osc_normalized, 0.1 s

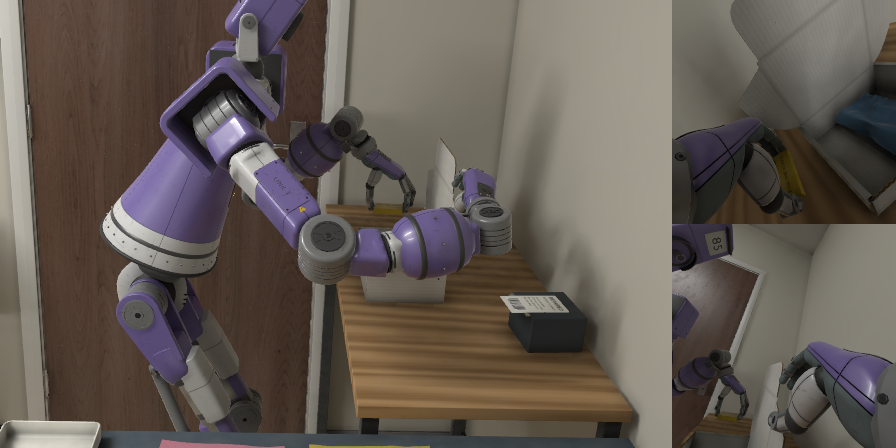R 491 -113 254, -23 83 -51, 26 56 79, 42, tips 15 18 124, 21 75 125, 4 75 125, -12 76 121. L 389 234 115, 4 0 -100, -100 8 -4, 65, tips 15 -9 124, 21 -88 125, 4 -90 125, -12 -90 122. Base. Camera 222 -1705 748, 2 94 -33, 100 0 6

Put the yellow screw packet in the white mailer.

[0.000, 0.000, 0.000, 0.000, 0.000, 0.000, 0.13, 0.000, 0.000, 0.000, 0.000, 0.000, 0.000, 0.000, 0.000, 0.000, 0.000, 0.000, 0.000, 0.002, -0.083, 0.000, 0.001, -0.001, 0.024, -0.05, 0.000, 0.000, 0.000, 0.000, 0.000, 0.000, 0.000, 0.000, 0.000, 0.000, 0.000, 0.000, 0.000, 0.000, 0.000]
